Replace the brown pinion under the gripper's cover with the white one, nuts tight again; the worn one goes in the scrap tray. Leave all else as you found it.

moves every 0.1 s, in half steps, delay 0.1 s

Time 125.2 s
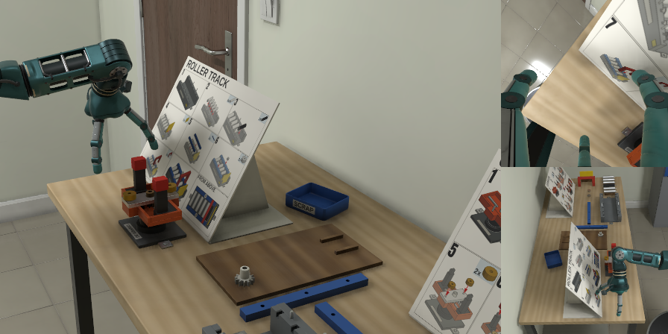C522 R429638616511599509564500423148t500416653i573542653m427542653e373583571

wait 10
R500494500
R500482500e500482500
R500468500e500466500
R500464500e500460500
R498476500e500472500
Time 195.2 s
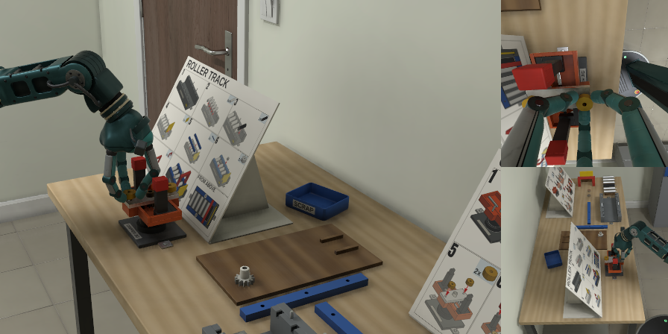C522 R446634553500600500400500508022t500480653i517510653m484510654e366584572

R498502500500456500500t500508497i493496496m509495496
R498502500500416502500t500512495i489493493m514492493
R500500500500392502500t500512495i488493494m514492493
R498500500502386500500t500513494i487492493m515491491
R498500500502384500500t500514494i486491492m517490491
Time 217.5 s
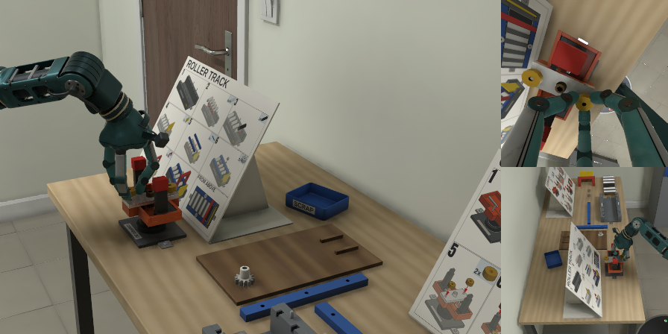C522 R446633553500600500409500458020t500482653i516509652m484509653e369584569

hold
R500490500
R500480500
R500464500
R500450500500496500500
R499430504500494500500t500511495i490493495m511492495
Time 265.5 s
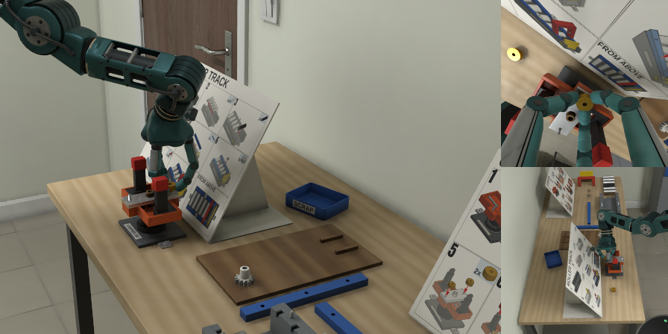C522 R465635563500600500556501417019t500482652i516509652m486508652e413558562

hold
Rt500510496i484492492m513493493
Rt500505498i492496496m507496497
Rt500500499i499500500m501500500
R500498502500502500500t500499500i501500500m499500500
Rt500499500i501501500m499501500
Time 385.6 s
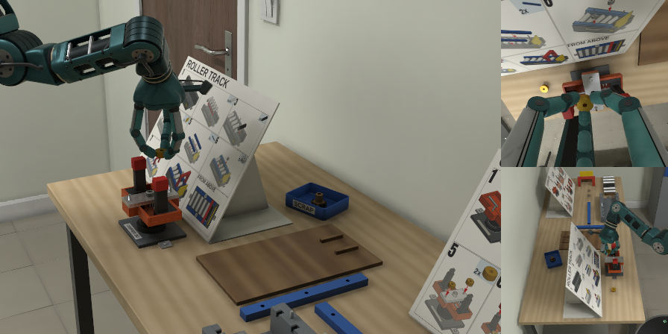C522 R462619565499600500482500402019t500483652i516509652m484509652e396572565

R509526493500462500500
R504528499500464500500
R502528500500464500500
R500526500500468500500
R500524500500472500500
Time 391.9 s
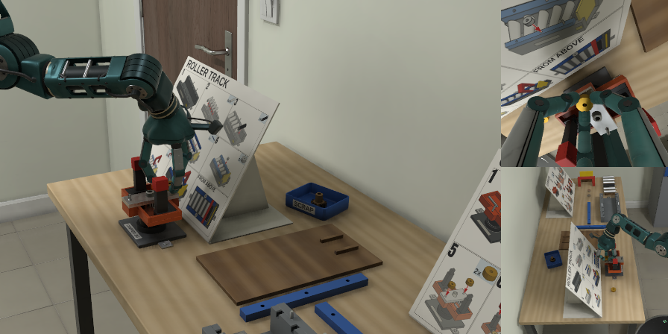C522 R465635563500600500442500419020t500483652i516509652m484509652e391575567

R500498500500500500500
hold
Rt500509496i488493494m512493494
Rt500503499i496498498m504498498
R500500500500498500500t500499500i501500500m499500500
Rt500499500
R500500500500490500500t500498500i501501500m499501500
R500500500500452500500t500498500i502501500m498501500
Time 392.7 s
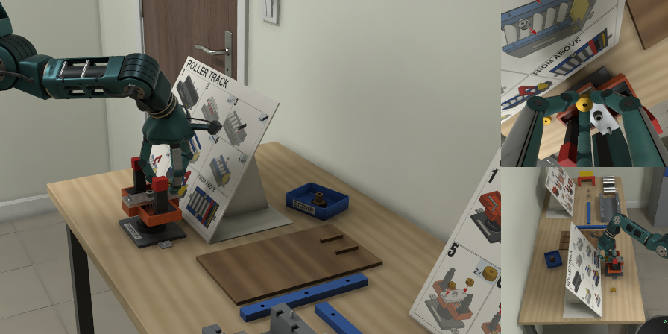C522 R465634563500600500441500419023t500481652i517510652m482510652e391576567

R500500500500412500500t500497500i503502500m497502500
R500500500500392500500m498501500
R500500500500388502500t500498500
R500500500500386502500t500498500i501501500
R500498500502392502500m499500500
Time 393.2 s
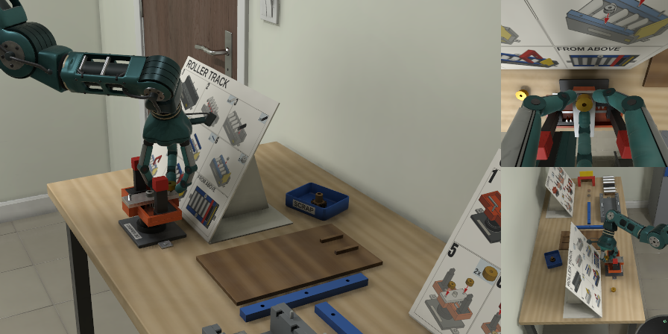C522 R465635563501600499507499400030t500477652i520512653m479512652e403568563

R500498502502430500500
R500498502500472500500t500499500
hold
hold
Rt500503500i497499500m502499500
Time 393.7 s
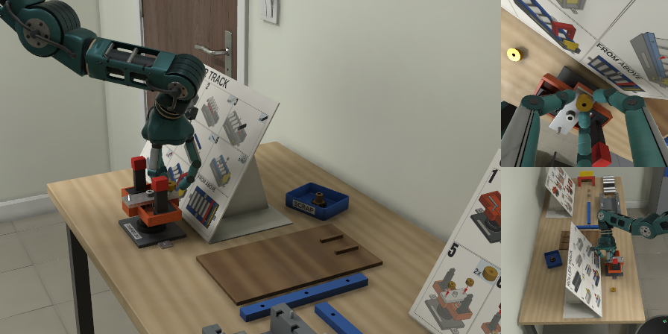C522 R465635563500600500556500417032t500476652i521512653m479512652e413559563

Rt500505500i496497500m504498500
Rt500505500m504498500
Rt500505500i495497500m504497500
Rt500501500i495497500m504497500
Rt500499500i499500500m505497500
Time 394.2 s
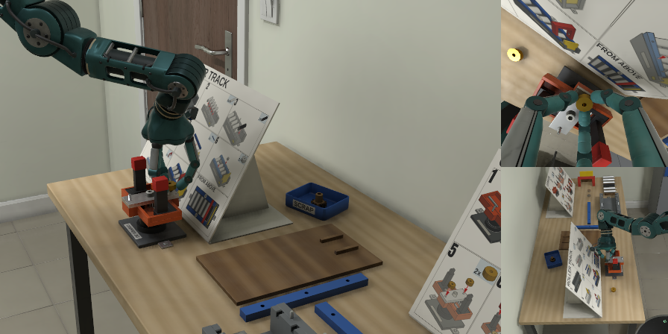C522 R465635563500600500555500417023t500480653i517510653m483510653e413559563

R500500500t500506498i494496497m506497497
Rt500511495i488493493m511494493
R500500502500506500500t500511495i487492493
R500500500500544500500i488493493
R500500498500588500500t500509496m511493494
R500498498500612500500i489493494
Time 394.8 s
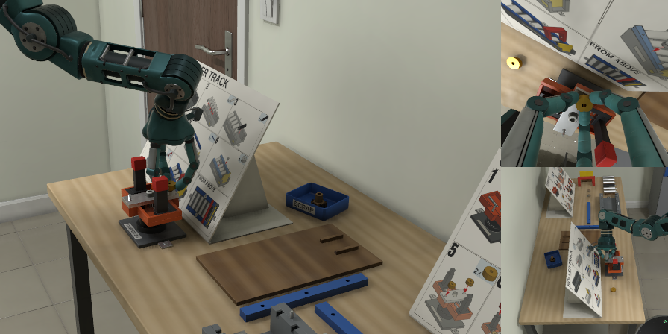C522 R465635563500600500538500408020t500482652i515509652m484509652e411561563

R498498500500616498500t500510495i488493493m513492493
R498500500500618498500t500512495i486492492m514491492
R498498500500610498500t500513494i484491491m516490491
R500498500500570498500
R500498500500530498500
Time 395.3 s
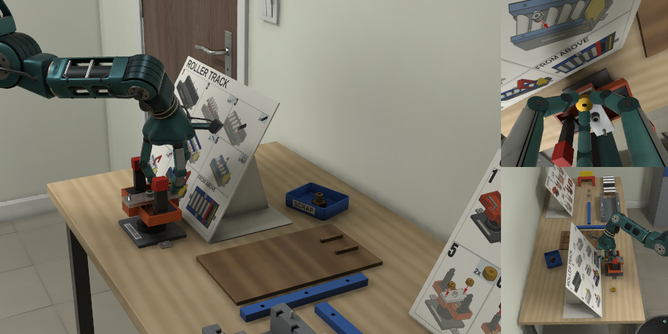C522 R465635563500600500445500417019t500482652i515509652m484509652e393574566

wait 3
Rt500510496i487492493m514492493
Rt500508496i489494494m511493494
R498496500
hold
hold
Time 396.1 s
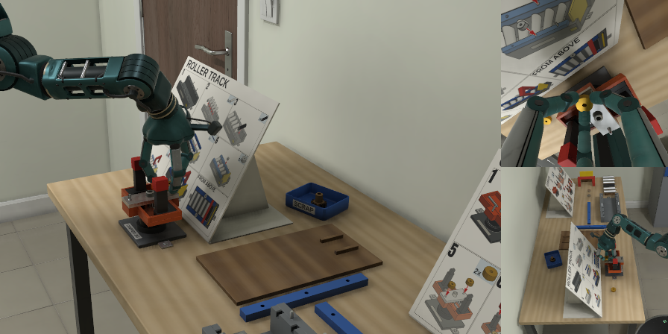C522 R465635563500600500440500420020t500482652i515509652m484509652e391576567

Rt500507498i491495496m509495496
R498498500500498500500t500502499i497498499m503498499
Rt500499500i501500500m499500500
R498498500500490500500t500499500m499501500
R500498500500454500500t500498499i501501499m498501499
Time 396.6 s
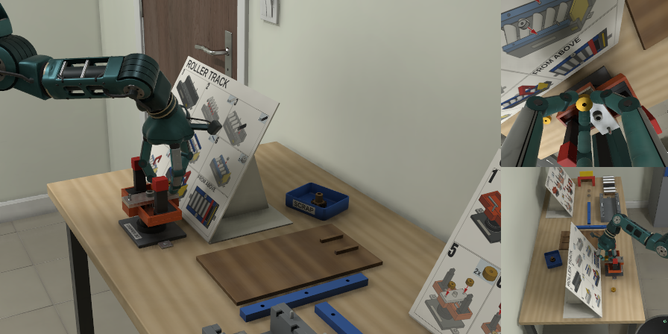C522 R465634563500600500441500419023t500480653i517510653m483510653e391576567

R500500500500412502500t500498499i502501499
R500500498500390500500t500497500i503502500m497502500
R502500500500386500500
R502500500500386500500i503501500
R500498502500394502500t500499500i502501500
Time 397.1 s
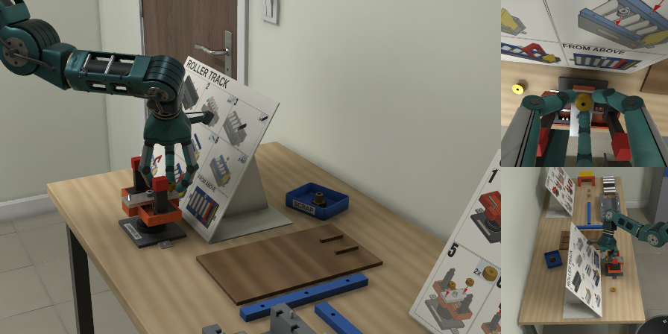C522 R465635563501600500518499402030t500477652i520511652m480512652e403567563

R497496504502430502500m499501500
Rt500499500
R498500500500496500500
hold
hold
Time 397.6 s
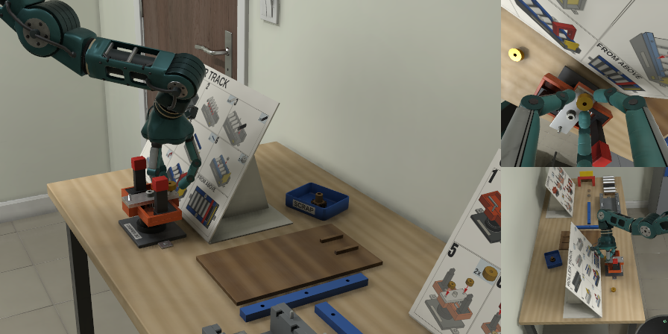C522 R465634563500600500555500417032t500475652i521512652m479512652e413559563

hold
hold
R502500500
R502502500
hold
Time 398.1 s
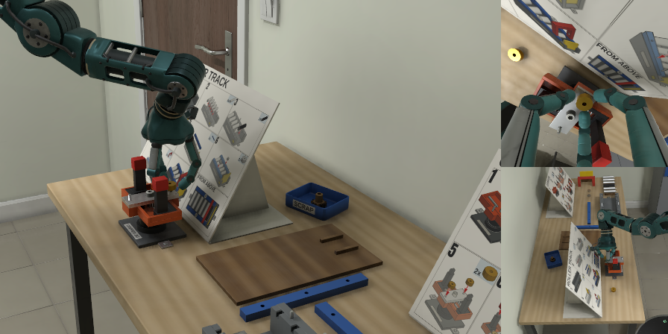C522 R465634563500600500555500417033t500475652i521512652m479512652e413559563

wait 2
Rt500505500i496498500m504498500
hold
Rt500505500i496498500
Rt500505500i496498500m504498500
Rt500499500i496498500m504498500
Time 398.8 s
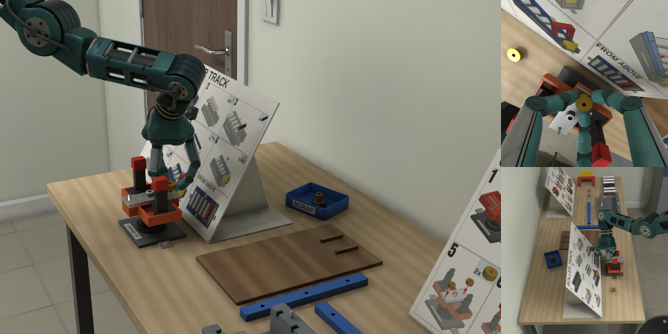C522 R465635563500600500555500417025t500480652i518510652m482510652e413558563

Rt500499500i496498500m499500500
R500500500500524500500t500506497i495497497m505497497
R500500500500568500500t500512496i489494494m511493494
R500500500500602500500t500511496i489494494m512493494
R500500500500614500500i489494494m512493494
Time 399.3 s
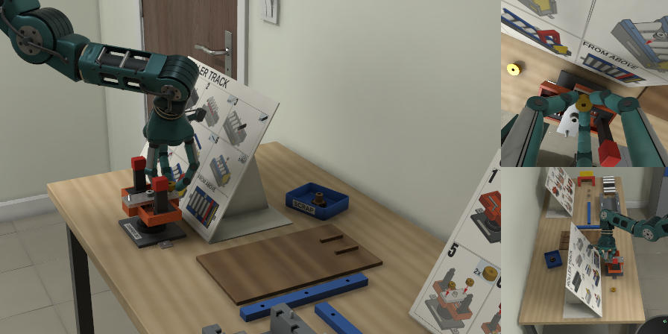C522 R465635563500600500528500404020t500481652i515509652m483510652e409562563

R500500500500616500500t500512495i488493493m514492493
R500500500500616498500t500513494i486492492m515491492
R500500500500592498500i485492492m516491492
R500498502500548498500
Rt500513494
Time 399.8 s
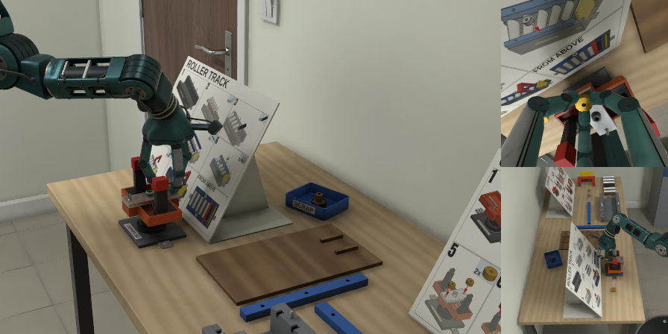C522 R465635563500600500442500419019t500482652i515508652m484509652e392575566

hold
hold
Rt500507497i492496496m508495496
R500500500500498500500t500501500i500500501m501500500
Rt500499500i501500500m499500500
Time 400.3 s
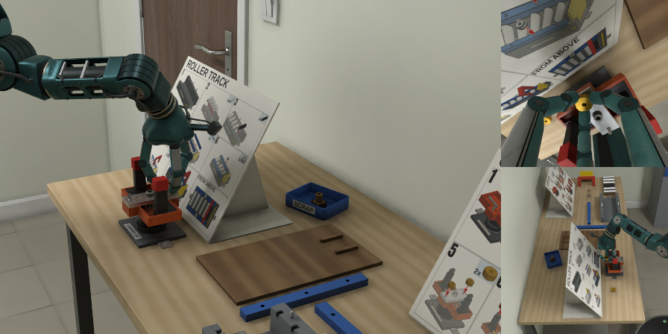C522 R465635563500600500440500420020t500482652i515509652m483510652e391576567

R500500500500490500500t500498500i501501500m499501500
R500502500498452502500t500498499i502501499m499501499
R500502500498412502500t500497499i502501499m498501499
R502500500500390500500t500497500i503502500m497502500
R502500500502386500500m498501500
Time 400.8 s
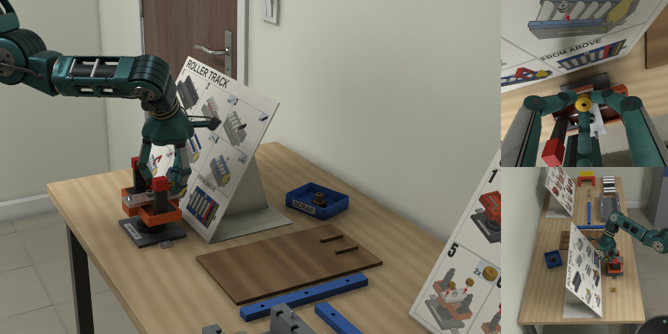C522 R465635563500600499478499403027t500478652i518510652m481511652e396572565

R500498500502386502500t500498500
R498498502502394502500i502501500m499501500
R500496502502430502500t500499500
R500498502500472500500
hold
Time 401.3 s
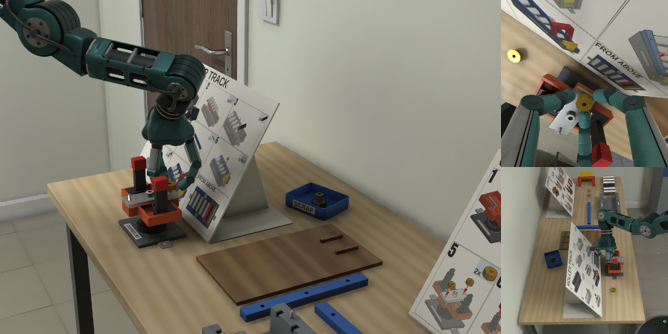C522 R465635563500600500554500416032t500475652i521512652m479512652e413559563

hold
Rt500503500i498499500m501499500
Rt500505500i496498500m503498500
Rt500505500
Rt500505500i496498500m503498500
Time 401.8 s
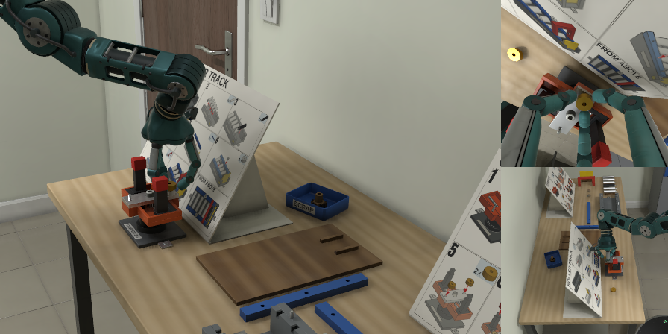C522 R465635563500600500555500417027t500479652i519511652m480511652e413559563

Rt500499500i496498500m503498500
Rt500499499i496498500m503498500
R500500498500506500500t500499500i500500499m504498501
R500500498500544500500t500504499i497498498m502499499
R500502500500588500500t500508498i492495496m507496496
R498502500500612500500t500510496i490494495m509495494
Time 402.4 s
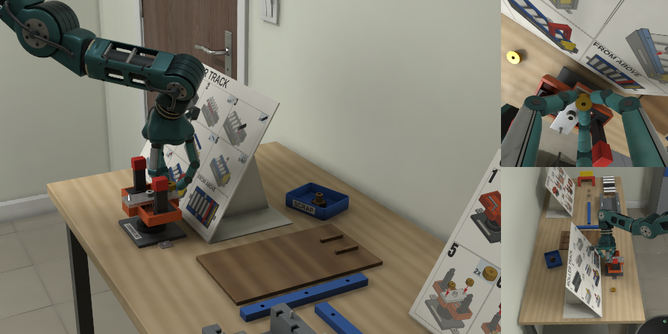C522 R465635563500600500546500411023t500479653i516509652m484509653e411560563

R498500502500616500500t500510496i489494495m510494494
R498500502500616498500t500511495i488493494m512493494
R500500502500608498500t500512495i486492493m513493493
R500498502500570498500t500513494i485491492m515492492
R500498502500530498500
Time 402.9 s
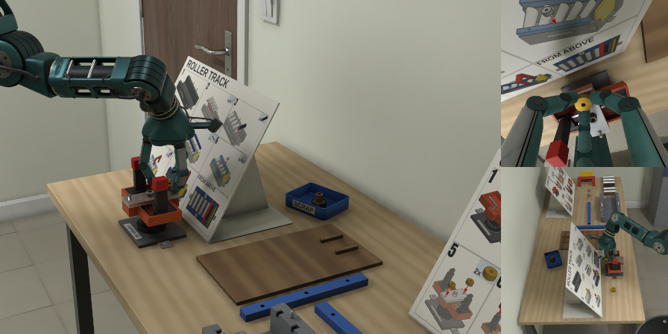C522 R465635562500600500451500413020t500481652i515509652m484509652e393574566

hold
hold
Rt500509496i488494494m511494494
R502500502500496500500t500503498i496498498m504498498
Rt500499500i501500500m499500500
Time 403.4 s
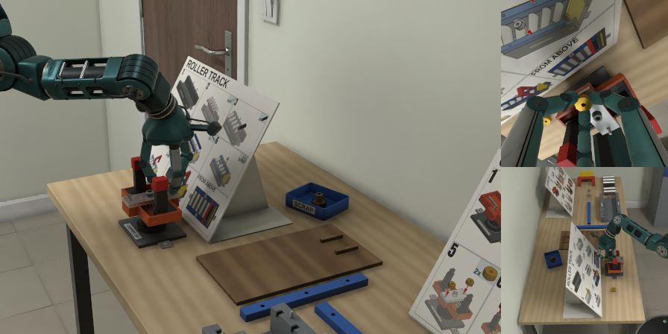C522 R465635563500600500440500420019t500481652i515509652m484509652e390576567

R500500502500490502500t500499500i501501500
R500500502498452502500t500498500i501501500m499501500
R500500500498412500500t500498500i502501500m498501500
R502500498500390500500t500497500i502501500m497502500
R502500498502386500500
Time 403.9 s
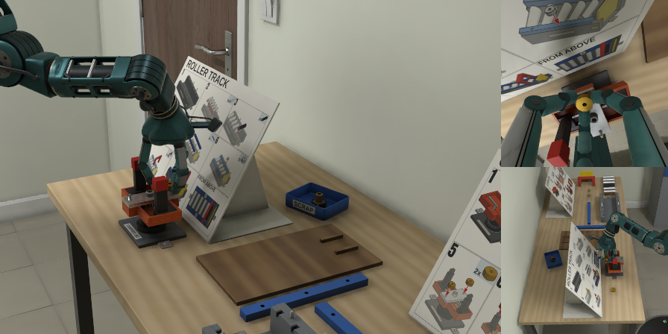C522 R465635563500600499468499405025t500478652i518510652m482510652e396573565

R500498500502386502500i502501500
R500498502502392502500i502501500m499501500
R499496504500430502500i502501500
R500498502500472500500t500499500
hold
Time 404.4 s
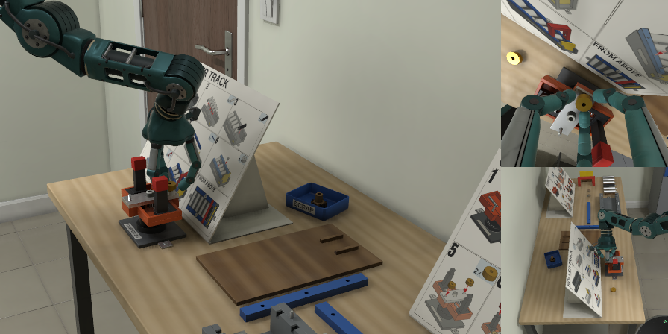C522 R465635563500600500554500416031t500476652i520512652m480512652e413559563

Rm499500500
hold
R500500500
Rt500505500i496498500m503498500
hold
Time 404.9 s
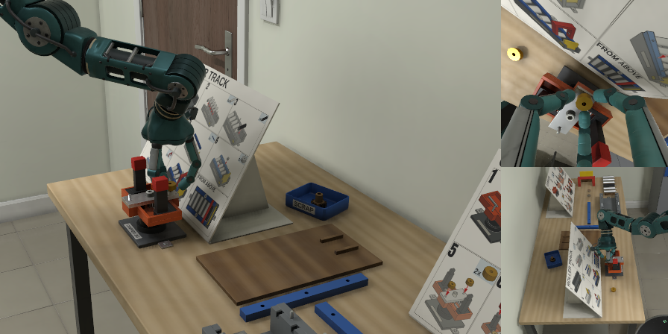C522 R465635563500600500556500417032t500475652i521512652m479512652e413558563

Rt500505500i496498500
Rt500505500i496498500m503498500
Rt500499500i496498500m503498500
Rt500499500i498499500m504498500
R500500500500524500500t500506498i495497497m505497498
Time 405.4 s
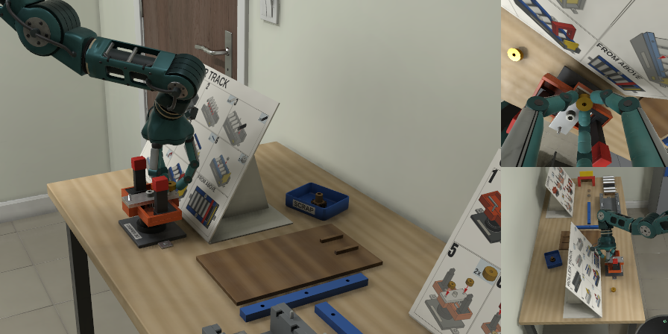C522 R465635563500600500556500417023t500480653i516509653m483510653e413559563

R500502500500568500500t500512495i488493493m511494494
R500502500500602500500t500513494i486492492m513492492
R500500500500616500500t500513494m514492492
R500500500500618498500t500513494i485491492m515492492
R500500498500616498500
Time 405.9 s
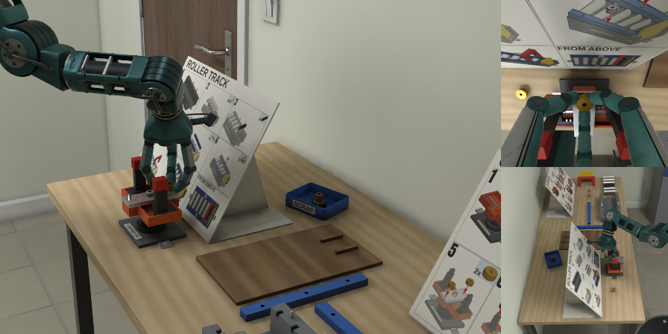C522 R465635563499600500498499400020t500482652i515509652m484509652e402568563

R500498500500592498500
R502498500500548500500
R502500500500514500500
hold
hold
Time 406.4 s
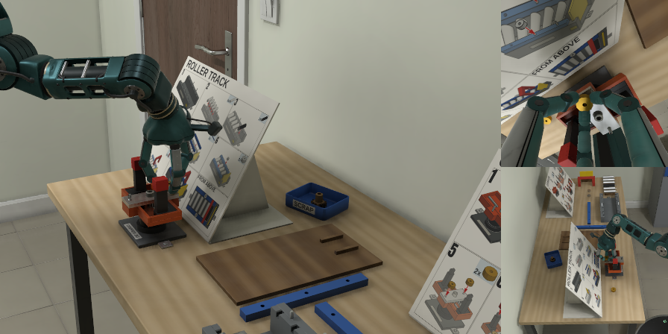C522 R465635563500600500440500420019t500482652i515509652m484509652e391576567

Rt500506497i492496496m508496496
R500500498500498500500t500501500i499500500m501500500
R500500498500496500500t500499500i501500500m499500500
R500500500500490500500t500499500i501501500m499501500
R500500500500454500500t500498500i502501500m499501500
R500500500500414500500t500498500i502501500m498501500
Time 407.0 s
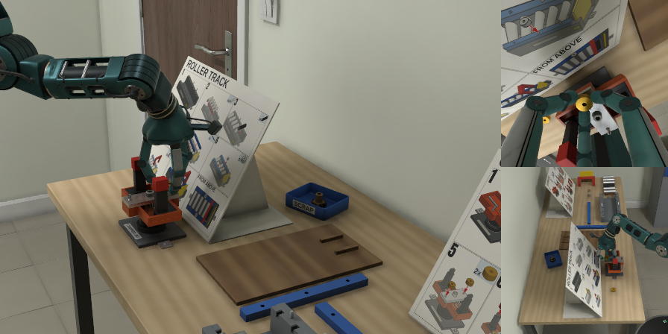C522 R465635563500600500445500417024t500480653i517510652m482510652e391575566

R500500498500390500500t500497500i503502500m497502500
R502500500500384500500i503502500m498501500
R502500502500386502500t500498500
R500498502500394502500
R498498502502430502500m499500500
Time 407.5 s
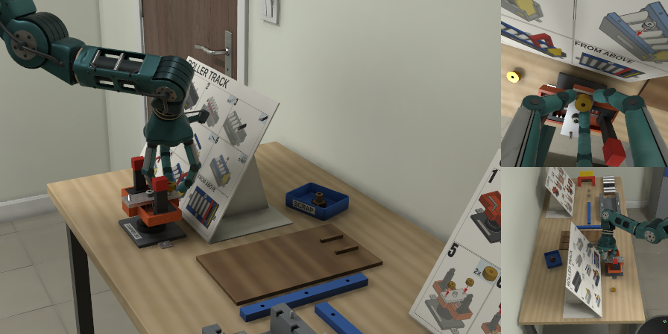C522 R465635563500600499536499407031t500476653i521512652m480512652e407564563

R498498502
R500498502500496500500
R500500500
R500500500500500500500
R500500500
